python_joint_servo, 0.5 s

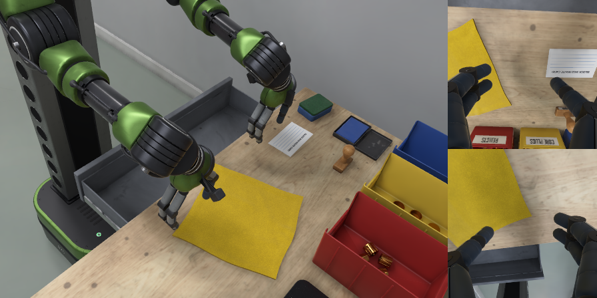R joints 4 35 58 40 -92 91, 676 -190 1024, 0 0 -100, -5 -100 0, 80, tips 0 -48 146, 12 49 147, -12 49 147. L joints -17 33 60 -39 -101 -82, 645 125 1024, 0 0 -100, 5 100 0, 79, tips 0 47 146, 12 -49 147, -12 -49 147. Torso joints 816. Camera 1001 -556 1706, -40 57 -72, 75 65 10
right.servo_j([0.065, 0.610, 1.005, 0.695, -1.613, 1.587])
right.gripper.move(0.080)
right.move_thumb(0.000, -0.048, 0.146)
right.move_index(0.012, 0.049, 0.147)
right.move_middle(-0.012, 0.049, 0.147)
left.servo_j([-0.288, 0.584, 1.048, -0.688, -1.769, -1.426])
left.gripper.move(0.079)
left.move_thumb(0.000, 0.047, 0.146)
left.move_index(0.012, -0.049, 0.147)
left.move_middle(-0.012, -0.049, 0.147)
torso.move(0.816)

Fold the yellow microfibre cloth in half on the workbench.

right.servo_j([0.036, 0.597, 1.074, 0.638, -1.378, 1.961])
right.gripper.move(0.074)
right.move_thumb(0.000, -0.043, 0.145)
right.move_index(0.012, 0.044, 0.147)
right.move_middle(-0.012, 0.044, 0.147)
left.servo_j([-0.337, 0.568, 1.119, -0.689, -1.577, -1.741])
left.gripper.move(0.073)
left.move_thumb(0.000, 0.043, 0.145)
left.move_index(0.012, -0.043, 0.147)
left.move_middle(-0.012, -0.043, 0.147)
